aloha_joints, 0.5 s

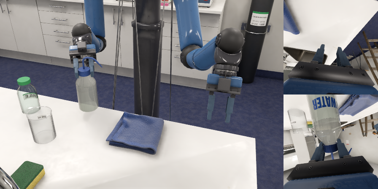R joints -17 -3 128 14 -57 -12, 548 -21 179, 81 47 -35, -50 87 0, 41. L joints 29 28 100 12 -102 -20, 602 451 136, 46 3 -89, -5 100 0, 41. Torso joints 706. Camera 1274 441 600, -81 -28 -52, -32 95 0
[0.502, 0.492, 1.742, 0.208, -1.786, -0.357, 0.43, -0.305, -0.051, 2.231, 0.246, -0.987, -0.212, 0.44, 0.706]

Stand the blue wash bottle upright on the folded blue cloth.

[0.503, 0.491, 1.742, 0.208, -1.785, -0.358, 0.43, -0.332, -0.021, 2.242, 0.211, -1.017, -0.176, 0.32, 0.706]
